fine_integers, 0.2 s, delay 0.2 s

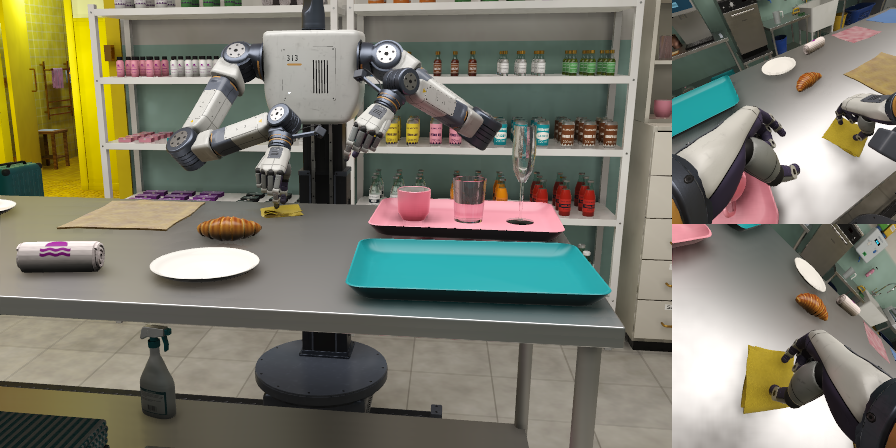R 480 -8 931, 2 0 -100, 100 -5 2, 25, tips 15 19 124, 15 74 125, 7 43 74, -10 40 66, -22 39 59. L 470 175 1052, -7 -41 -91, -98 18 0, 32, tips 15 -14 124, 15 -79 125, 7 -44 74, -10 -40 66, -21 -39 60. Base. Camera 2134 417 1288, -96 -16 -24, -17 99 -1
48006,-794,93106,22668,21566,176,2510,1519,1879,12437,1543,7435,12497,653,4343,7417,-989,4010,6588,-2159,3918,5924,47033,17542,105217,17873,-21360,3961,3224,1502,-1434,12443,1543,-7927,12503,663,-4390,7363,-969,-3999,6571,-2150,-3926,5961,0,0,0

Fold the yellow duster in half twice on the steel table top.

47925,-791,92391,22780,21681,-50,2494,1530,1857,12405,1535,7495,12500,654,4352,7400,-992,4001,6587,-2129,3927,5909,47019,17553,105201,17871,-21358,3961,3257,1515,-1408,12444,1545,-7945,12505,664,-4391,7373,-973,-3990,6566,-2153,-3941,5936,0,-20,1
